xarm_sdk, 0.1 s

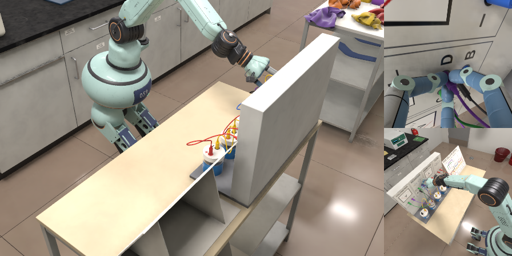R 724 -138 259, 87 11 -48, -48 43 -76, 7, tips 0 -9 143, 11 4 144, -12 6 144. Base. Camera 994 -1332 984, -36 70 -61, 88 48 2
arm.set_servo_cartesian([724.3, -137.9, 259.0, -122.4, 25.3, -97.7])
arm.set_gripper_position(39)
arm.move_thumb(0.0, -9.1, 143.0)
arm.move_index(10.8, 3.9, 143.8)
arm.move_middle(-11.6, 6.2, 144.3)
base.move(0.0, 0.0, 0.0)

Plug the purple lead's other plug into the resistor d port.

arm.set_gripper_position(58)
arm.move_thumb(0.0, -10.8, 142.9)
arm.move_index(12.3, 5.4, 144.2)
arm.move_middle(-13.1, 7.7, 144.7)
